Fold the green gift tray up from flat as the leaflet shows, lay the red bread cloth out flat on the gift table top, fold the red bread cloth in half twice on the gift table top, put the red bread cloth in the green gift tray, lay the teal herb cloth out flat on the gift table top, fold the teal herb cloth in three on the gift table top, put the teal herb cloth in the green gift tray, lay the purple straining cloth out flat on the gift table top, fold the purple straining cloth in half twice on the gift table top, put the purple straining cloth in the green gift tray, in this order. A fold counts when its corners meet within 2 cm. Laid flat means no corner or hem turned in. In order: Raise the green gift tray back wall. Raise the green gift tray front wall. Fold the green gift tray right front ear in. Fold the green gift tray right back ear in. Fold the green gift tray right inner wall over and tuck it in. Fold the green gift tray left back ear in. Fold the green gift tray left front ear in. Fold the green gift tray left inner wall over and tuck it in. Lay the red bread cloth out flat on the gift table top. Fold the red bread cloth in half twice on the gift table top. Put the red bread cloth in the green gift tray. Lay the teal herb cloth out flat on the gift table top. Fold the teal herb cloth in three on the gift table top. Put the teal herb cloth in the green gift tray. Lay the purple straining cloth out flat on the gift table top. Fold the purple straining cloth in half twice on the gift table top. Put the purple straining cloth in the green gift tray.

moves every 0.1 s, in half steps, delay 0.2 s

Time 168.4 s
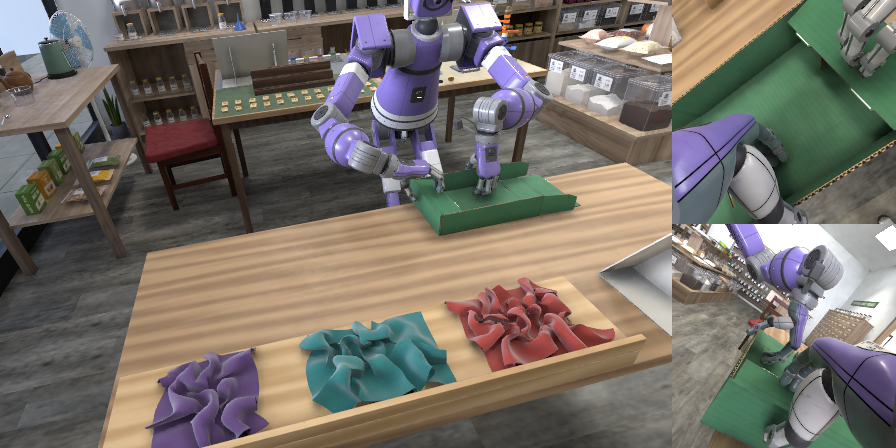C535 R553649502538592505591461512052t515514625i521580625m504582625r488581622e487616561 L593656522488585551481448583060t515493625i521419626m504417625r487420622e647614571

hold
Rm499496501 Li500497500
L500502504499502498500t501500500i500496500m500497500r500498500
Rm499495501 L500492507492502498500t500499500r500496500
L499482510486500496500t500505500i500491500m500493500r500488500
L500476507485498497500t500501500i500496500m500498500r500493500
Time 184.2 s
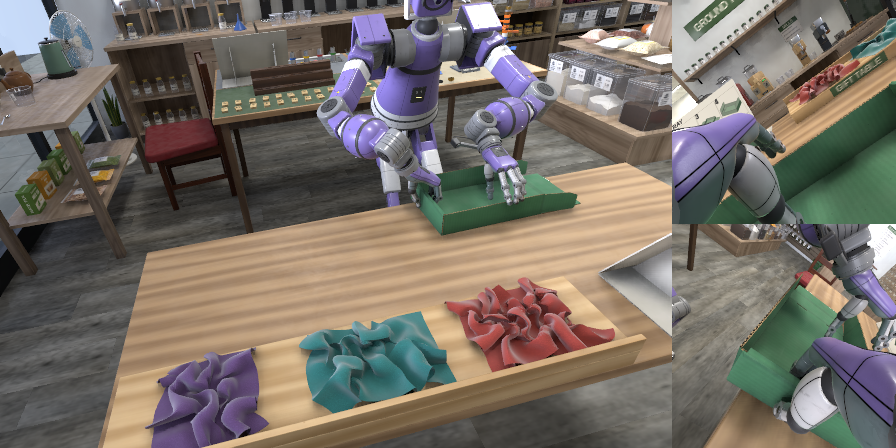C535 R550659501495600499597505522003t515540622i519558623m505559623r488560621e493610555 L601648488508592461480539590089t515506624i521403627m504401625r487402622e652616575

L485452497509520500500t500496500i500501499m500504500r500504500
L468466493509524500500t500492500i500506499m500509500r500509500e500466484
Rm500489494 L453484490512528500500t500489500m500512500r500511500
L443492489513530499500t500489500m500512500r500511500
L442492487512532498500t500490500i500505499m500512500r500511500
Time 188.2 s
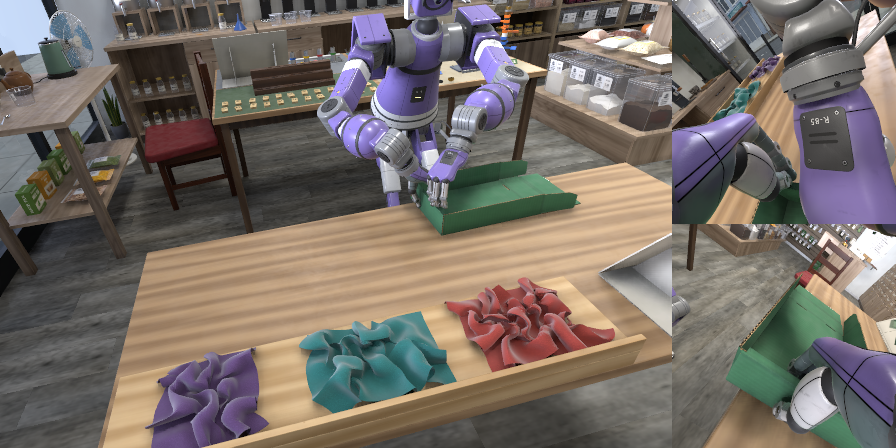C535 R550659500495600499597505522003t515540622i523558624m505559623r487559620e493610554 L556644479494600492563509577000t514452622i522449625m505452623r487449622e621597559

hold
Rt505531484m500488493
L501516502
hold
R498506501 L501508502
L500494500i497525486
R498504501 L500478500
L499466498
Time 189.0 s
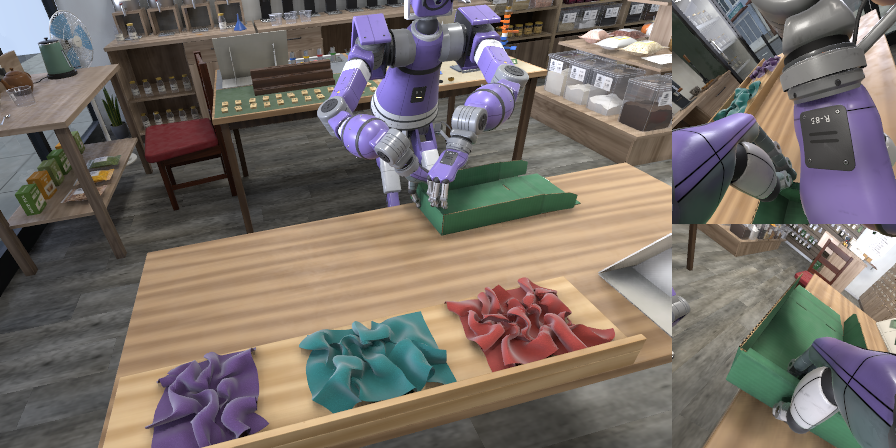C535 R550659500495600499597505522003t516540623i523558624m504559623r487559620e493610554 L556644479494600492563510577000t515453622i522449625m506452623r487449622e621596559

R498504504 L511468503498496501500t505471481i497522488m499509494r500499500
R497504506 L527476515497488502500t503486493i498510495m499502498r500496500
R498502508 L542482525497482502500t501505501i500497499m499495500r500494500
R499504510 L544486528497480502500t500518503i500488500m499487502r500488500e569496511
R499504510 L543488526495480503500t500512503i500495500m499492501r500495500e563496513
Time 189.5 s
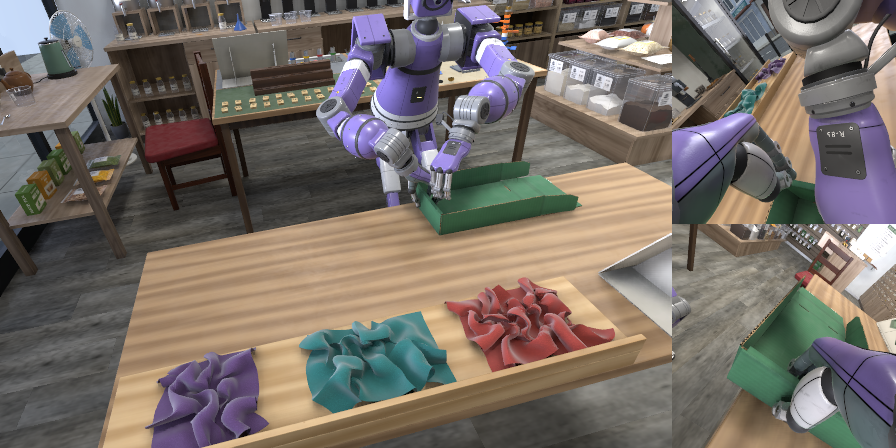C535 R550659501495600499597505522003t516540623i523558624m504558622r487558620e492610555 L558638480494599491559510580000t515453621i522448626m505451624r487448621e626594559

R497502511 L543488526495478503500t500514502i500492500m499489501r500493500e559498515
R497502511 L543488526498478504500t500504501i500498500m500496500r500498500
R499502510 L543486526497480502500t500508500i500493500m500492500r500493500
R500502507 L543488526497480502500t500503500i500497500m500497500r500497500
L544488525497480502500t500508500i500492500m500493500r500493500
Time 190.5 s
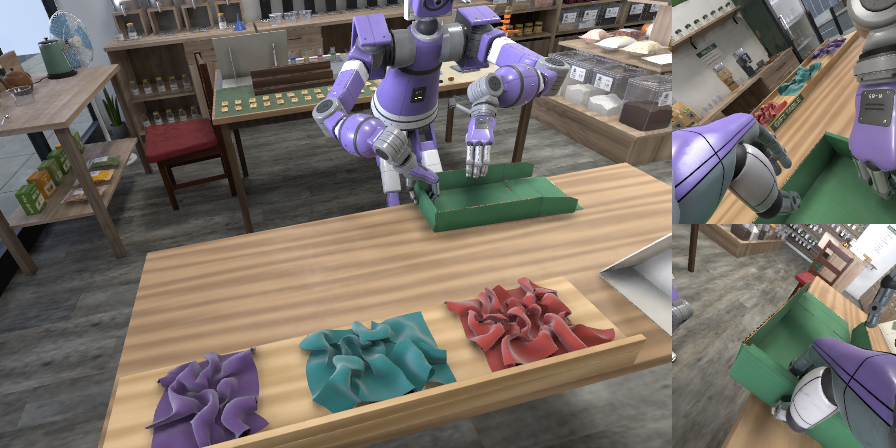C535 R550659504495600499597505522005t517539623i522559624m504558623r488557619e489611557 L582630494495598480524521595030t515476624i521431625m504431625r487430622e654595568

R500500500t500500499i500501500m500501500r500501500 L526498517496488500500t500508500i500493500m500493500r500493500e521498513
Rt500491500i500507500m500508501r500507501 L520498514497492499500t500511500i500490500m500490500r500489500
Rt499481501i500516501m500516502r500513502 Lt500516500i500485500m500485500r500485500
Rt499480501i499516501m500517502r500514502 Lt501516500i500484500m500484500r500484500
Rt499488501i499508500m500509501r500510501
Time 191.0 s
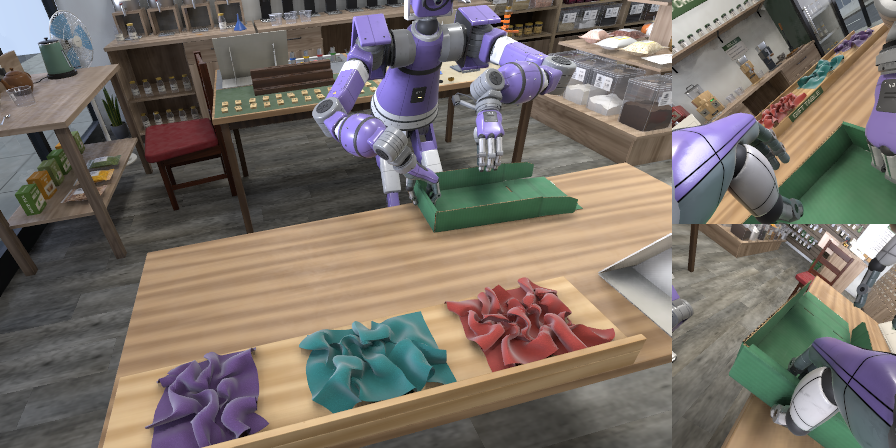C535 R550659505495600499597505522011t517536623i523563625m504562623r487560619e489611557 L590629499497597475513525596050t514486625i521420625m504420625r487420622e660595571

Ri499501500m500502501 L500500500
Ri499498500 Lt500502500
Rm500499500
Rm500499500 L501500502
hold
hold
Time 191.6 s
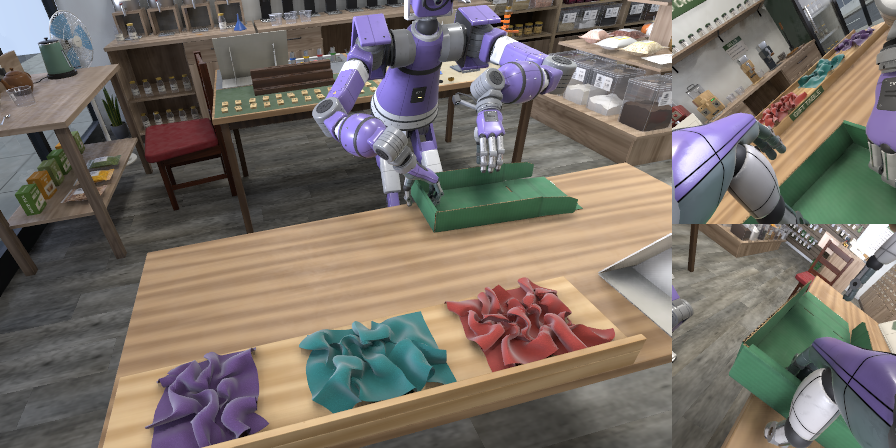C535 R550659504495600499597505522043t516518624i521575625m504576625r487575621e489611557 L590629499497597476513525596083t515502625i521405626m504405625r487404622e661595571

hold
R500478500i500501500m500501500r501501500 L520504491514494501500t500502500i500497500m500497500r500497500
R500456500t499499500r501502500 L541508483526488501500t500503500i500496500m500496500r500496500
R500446500 L548510479531486501500t500504500i500496500m500496500r500496500
R498448501i500502500m500501500r500502500 L549512481532488500500t500503500m500497500r500497500
R497446499t500499500m500501500 L549510481531488498500t500503500i499497500m500497500r500497500
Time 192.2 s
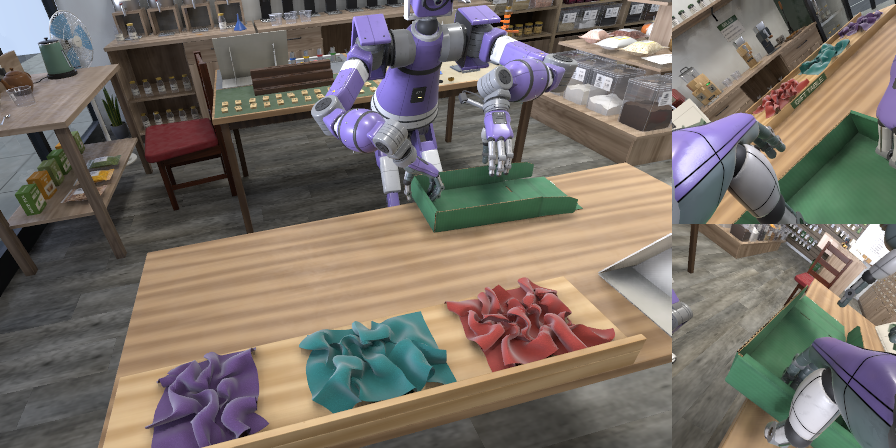C535 R550653505495600499597505522044t515517624i521576625m504576625r488576621e488609556 L595630497498599488507513599088t515505625i522401625m504402626r487401622e661594571

R503450501t500497500i500503500m500503500r500503500 L550510478531488498500t500503500m500496500r500497500
R526468497t500492500i500508500m500508500r500508500 L548512479532488500500t500503499i500497499m500496500r500497500
R549488493501498497500t500498500i500502500m500502500r500502500 L547512482532488500500r500497500
R561498490502498496500t500494500i500506500m500506500r500506500 L551512480531488498500t500503499i500497499m500497500r500496500
R563500489501498495500t500498500i500501500m500502500r500501500 L549514481530488499500
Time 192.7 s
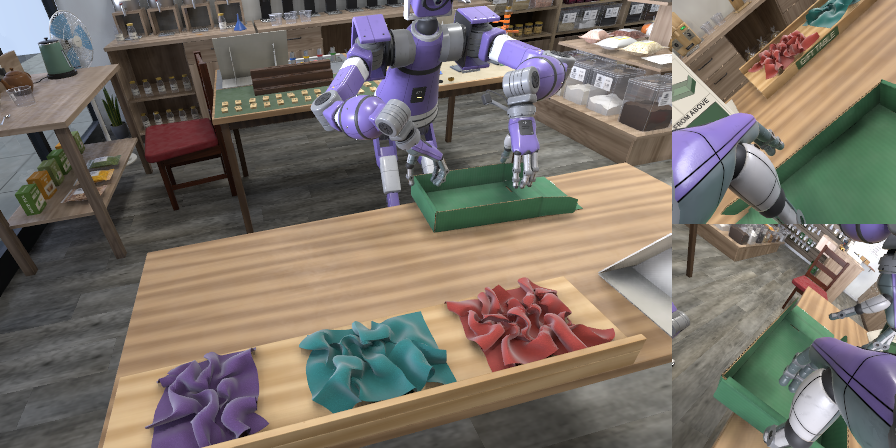C535 R553641504495600499597505522054t515512624i521582625m504582625r488582621e489605554 L608633493497598518496482598096t515510624i521398625m504396626r487396622e657590568

R561500490500498496500t500492500i500507500m500508500r500507500 L539520487523490501500
R561502493500498496500t500498500i500501500m500501500r500501500e544494484 L530526492516494500500
R546512499501498497500t500494500i500506500m500506500r500506500e529498490 L524532493513496499500
R530522504t500498500i500502500m500502500r500502500 L522532494512496500500
R520530507t500493500i500508500m500508500r500508500 L513536502507496500500
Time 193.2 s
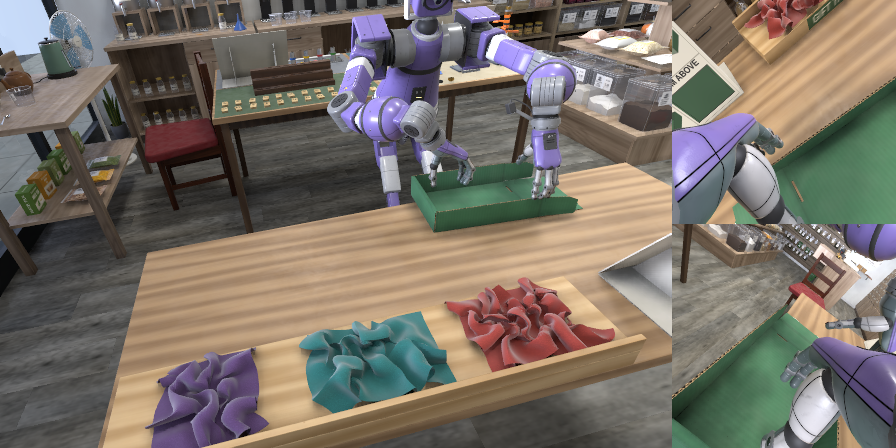C535 R568641502499600500597501524065t515507624i521587625m504587625r488587621e501604549 L618637491495592538489462592096t515512623i521395624m504394626r487393622e649588564

R517526506t500489500i500511500m500511500r500511500 L504532507
R512524505t500484499i500512500m500515500r500516500 L501524513
R505520501i500508500m500512500 L499508514e521500509
R500520500i500506499 L497502515
R497520499r500502500 L497500515
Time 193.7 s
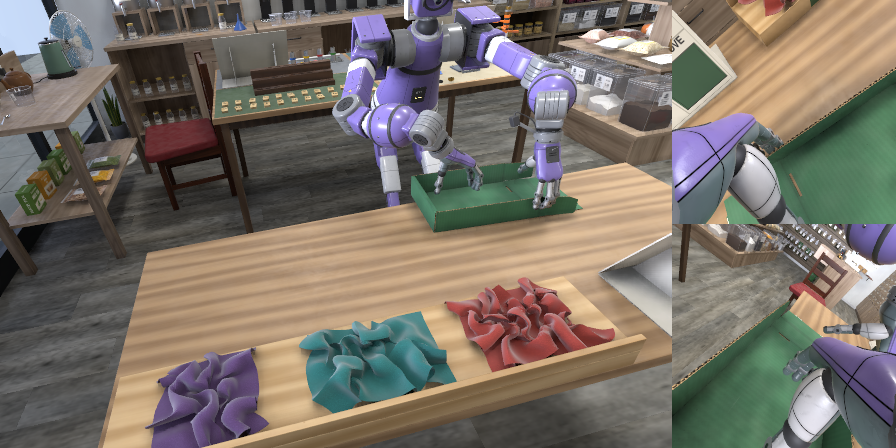C535 R574648503500600500597500524095t515492624i521601625m504602626r488603622e505607549 L621646492494590543486456589096t515512623i521394624m504394626r487393622e647592563

R497520499 L498500517
R500520500 L498500517
R500520500 L497500515
R500518500 L496502514
R500512500 L499502510
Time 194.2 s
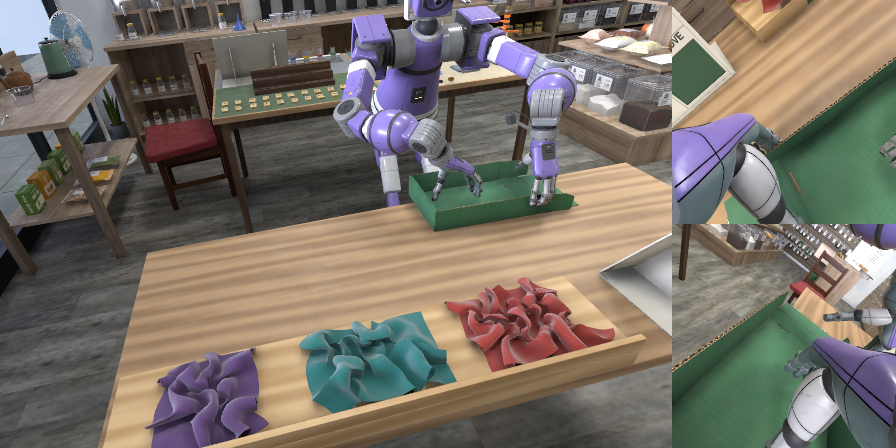C535 R574654503500600500597500524096t515488623i521606624m504606626r488607621e505610550 L621646497494590543486457589096t515512623i521394624m504394626r487393622e652592566

hold
hold
hold
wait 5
R499516505499506498500 L526500501500498500500
R496530509501510497500 L553502504500496500500
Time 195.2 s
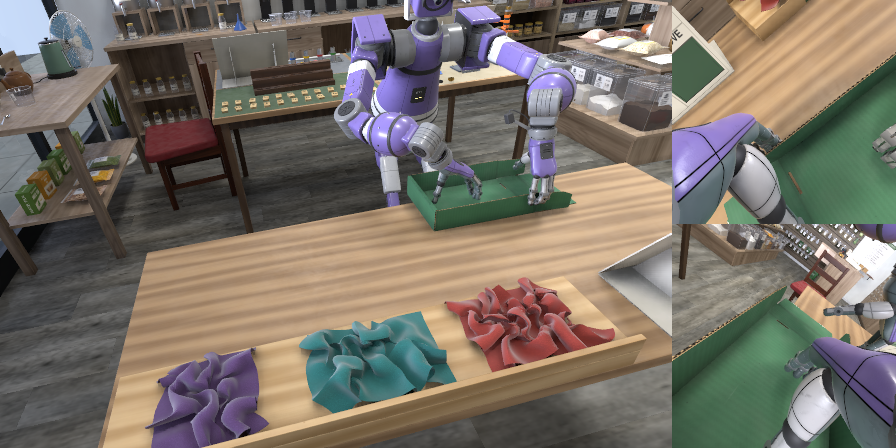C535 R574656503500600500597500524096t515488623i521606624m504606626r488607621e506611550 L620646498494590543486457589096t515512623i521394624m504394626r487393622e654593567

R497528506501506497500 L565504504500496500500
R498516501 L563502505500496500500
R500514500 L565502504500494500500
R498518501 L560502505
L536502502500498500500
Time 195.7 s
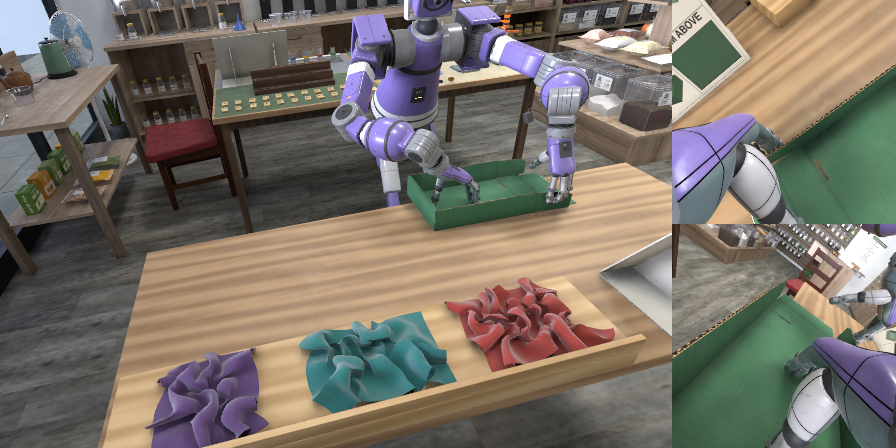C535 R573660504502600500598498520096t515488623i521606624m504607625r488607621e504614552 L634646499492590543483457589096t515512623i521394624m504394626r487393622e660593570

Rt501500500 L513502499
hold
hold
Rt501501500m499500501
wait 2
L500500496
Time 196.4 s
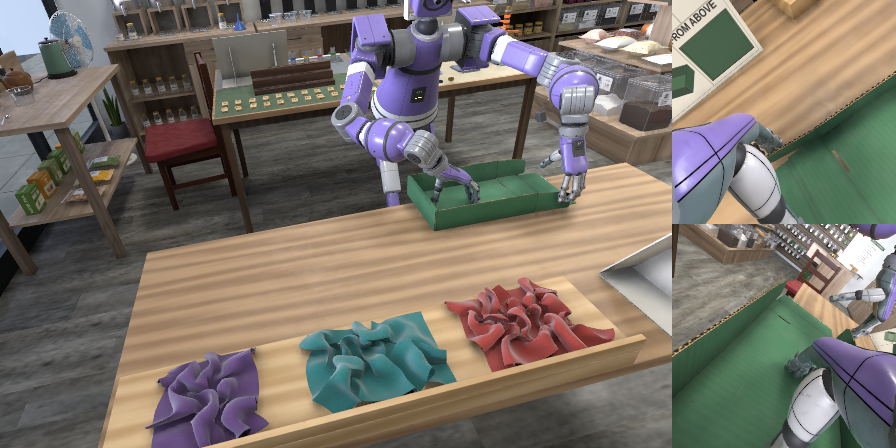C535 R573660504503600500598497520096t515487623i521606624m504606625r488607621e503614553 L640647500491590543482457588096t515512623i521394624m504394626r487393622e663593573

hold
R500516500t501502501
hold
Rt501503500
Rt501503500m498500501 L500502500
Rt502504501 L503504514
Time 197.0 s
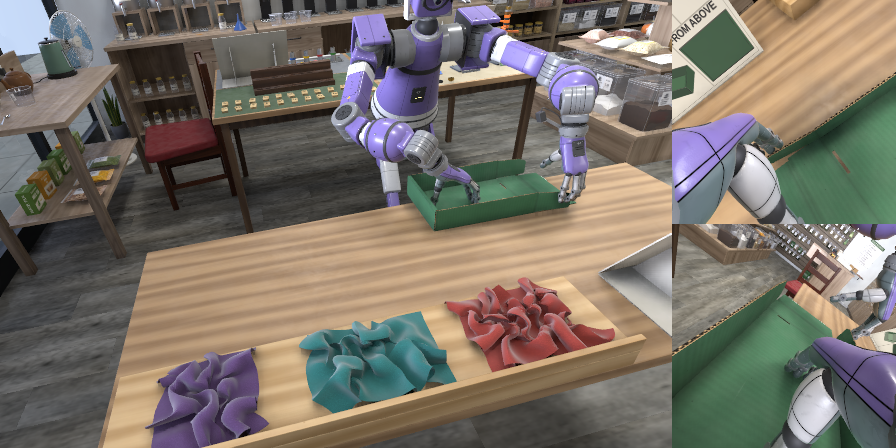C535 R573660504503600500598497520096t515487622i521606624m505606625r488607621e503614553 L640647500492590543482457588096t515512623i521394624m504394626r487393622e663593572

Rt502505502 L507508533
Rt502506502 L501508546e540502535
Rt501505501m498499502 L489504550
L477500548
L469500543
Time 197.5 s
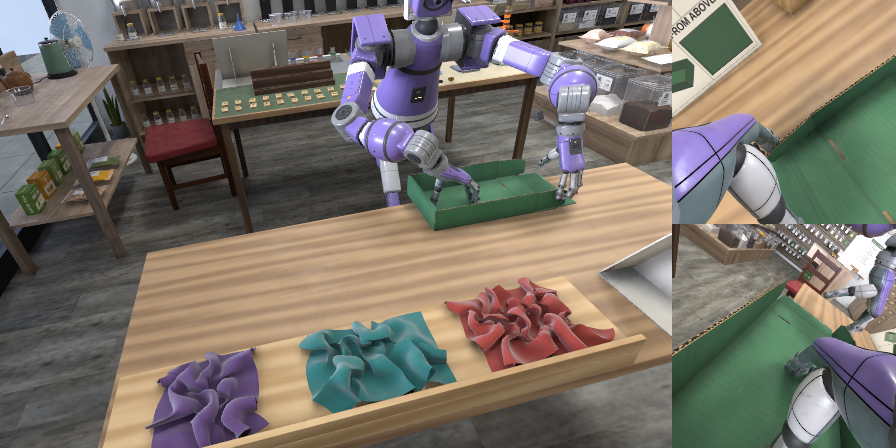C535 R573660504503600500598497521096t515488623i521606624m505607625r488607621e504614553 L641648506492590542482457588096t515512623i521394624m504394626r487393622e668594577

L461500536
L455502526
Rm497499501 L450502517i501501501
L448502509
Rm497499500 L451502498
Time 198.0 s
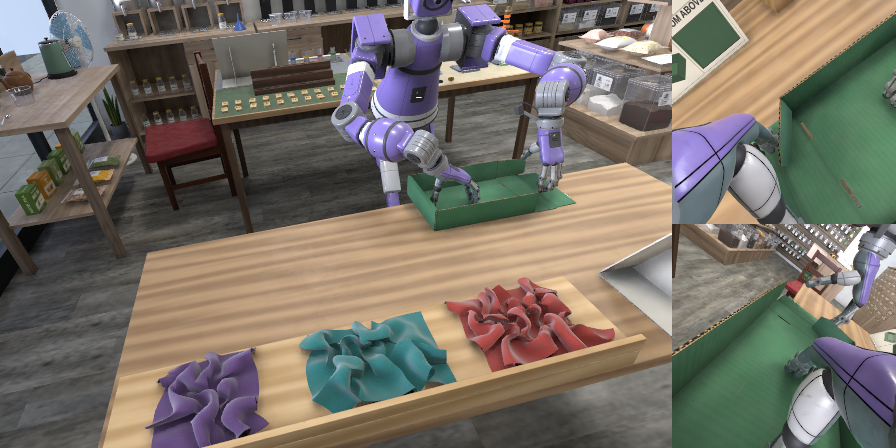C535 R573660504503600500598497521096t516489623i521606624m504607626r488607621e504614553 L632647517492590542482457588096t515513623i521393624m504394626r487393622e673595581

L454502492
L458502487e473496476
Rm498499501 L463500484e474494478
L468500479e474498478
Rm498498501 L474502478e475500480
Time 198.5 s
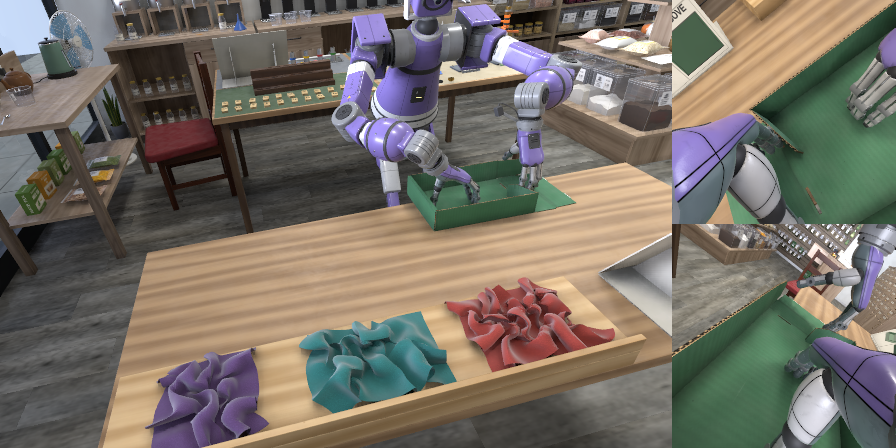C535 R573660504503600500598497521096t515489622i521606624m504607625r488607621e504614553 L620648517492590543482457588096t515513623i521394624m504394626r487393622e667596576

L491492489496500500500
L512478500490500499500
L523468508487500498500
L526468508486500496500
L531470517481500495500
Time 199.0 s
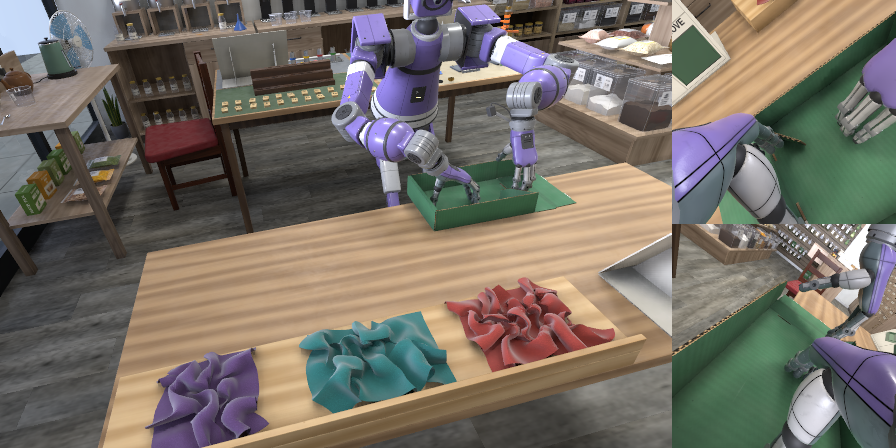C535 R573660504503600500598497521096t516489622i521606624m504607625r488607621e504614552 L615645514492592539482460590096t515513623i521395624m504394626r487393622e664595574

Rt500503501 L536474530472500495500
L539478540467500494500
L537480541467500494500
L530488536471500494500
L517498530474500494500
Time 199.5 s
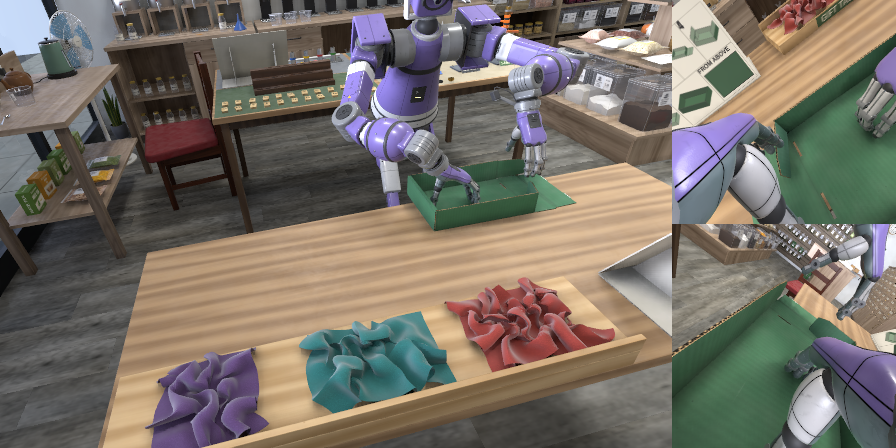C535 R574660504503600500598497521096t515488622i521606624m504606625r488607621e504614553 L623638520496598518480482596096t515513623i522395624m504394626r487393622e677593585

L510504526474500494500
L509506527472500495500
L509508527472500495500e522504543
L510508526473500493500
L509506525474500494500
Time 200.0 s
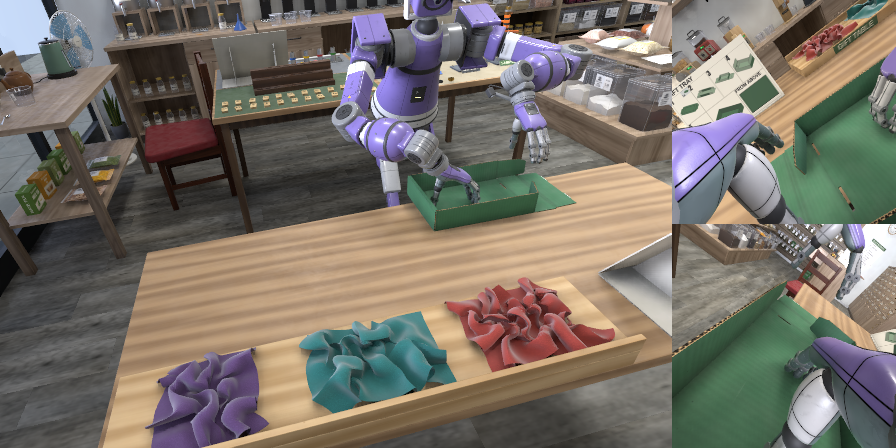C535 R574660504503600500598497521096t515489623i521606624m504606625r488607621e504614553 L628636527502600490480510597096t515513623i522395624m504394626r487393622e686594599

L510508526472500495500
L510520522476500495500
L510538513484500496500
L509550508489500497500
Rm498499502 L510552506490500499500
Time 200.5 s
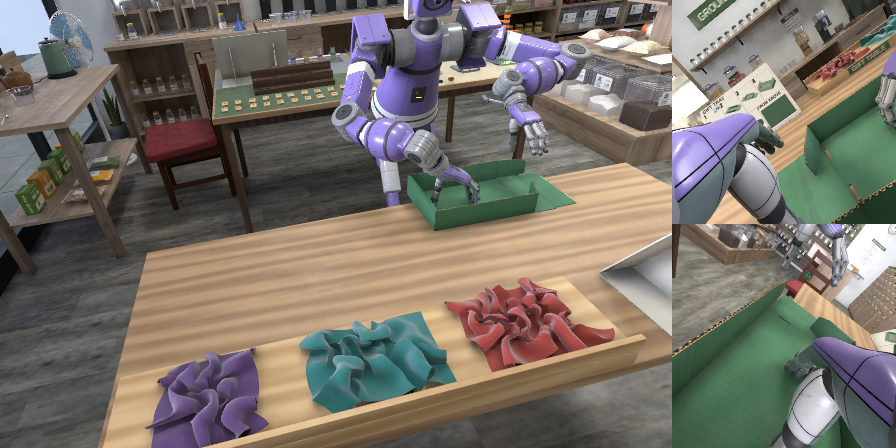C535 R573660504503600500598497521096t515489623i521606624m504606625r488607621e504614553 L631638534507594466481535592096t515513623i522395624m504394626r487393622e690597610

L514538488493500500500
L518520460500500500500
Rm498499501 L515506441504500500500e493494472
L507500436505500501500
L498500439508500502500
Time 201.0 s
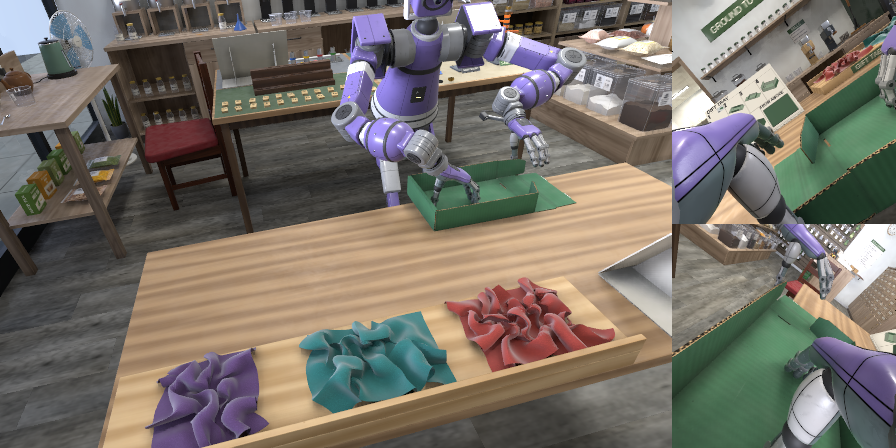C535 R573660504503600500598497521096t515489623i521606624m504606626r488607621e504614553 L634648533508591459481542589096t515513623i522395624m504394626r487393622e690602613

L488500442508500502500t500499501
L479500447507500500500t500498501
Rm498499500 L471502450507500500500
L462504457507500500500e468504447
L457502465506500503500t501498501e467504450
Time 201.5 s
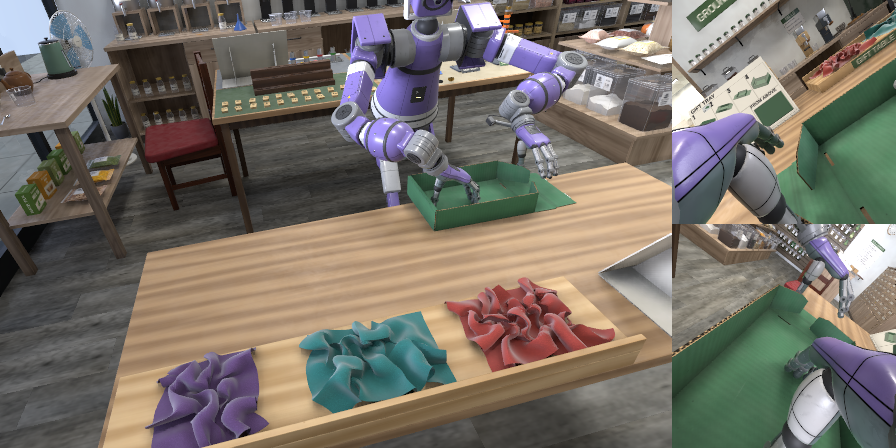C535 R573660504503600500598497521096t515489623i521606624m504606626r488607621e504614553 L633648516507594465481535592096t515514622i522395624m504394626r487393622e685602602

L452502472506500503500e466506453
L451504482507500500500
L451502491507500500500
Rm499499501 L453502499505500501500
L459502505505500501500t501500500
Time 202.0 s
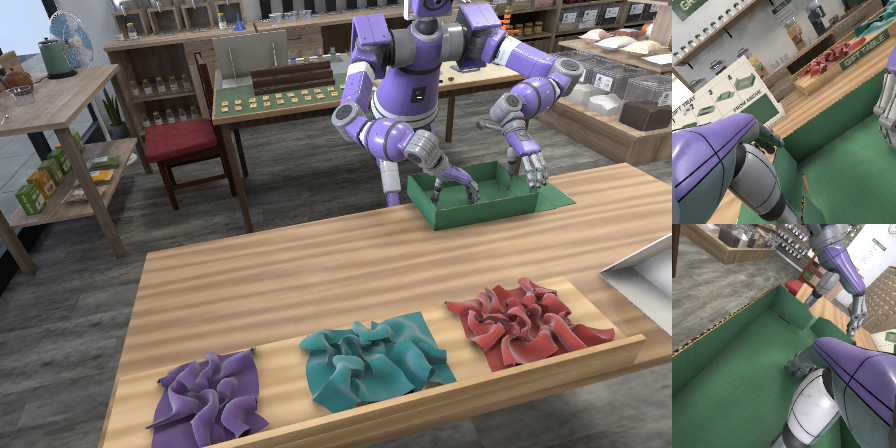C535 R573660504503600500598497521096t515489623i521606624m504606625r488607621e504614552 L621649509506596472481529594096t515511623i522395624m504394626r487393622e676604589

L464504509t501501500
L476504507503500501500
L489504504
Lt501502500
Rm498499502
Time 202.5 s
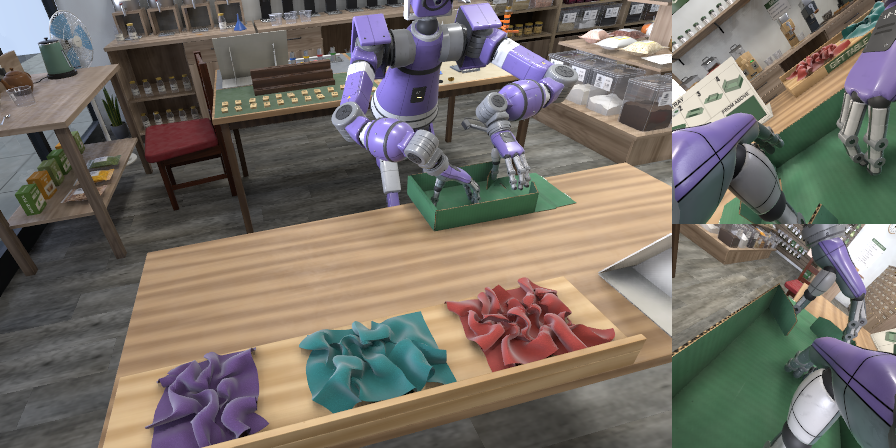C535 R573660504503600500598497520096t515489623i521606624m504607625r488607621e504614552 L611649510505597476481525595096t515511623i522395624m504394626r487393622e670606583

hold
hold
hold
hold
Lt500501500
